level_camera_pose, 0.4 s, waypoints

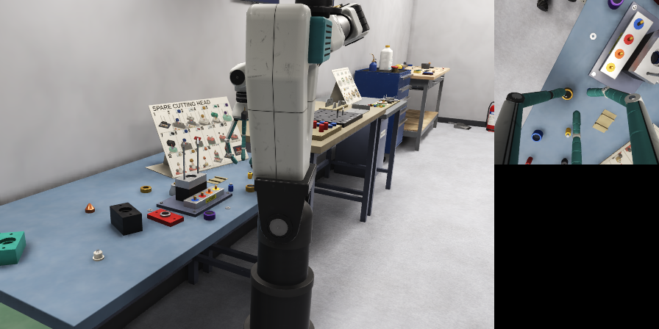R -2 424 1455, 0 100 -1, -87 0 49, 46, tips 0 -30 199, 25 14 199, -25 14 199. Base. Camera 548, 1 29 96, 100 -3 0
R499606614500600499413500549046t500500500i500500500m500500500 B500500500

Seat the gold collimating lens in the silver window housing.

R507625621500600501412500548050t500499500i503502500m499501500
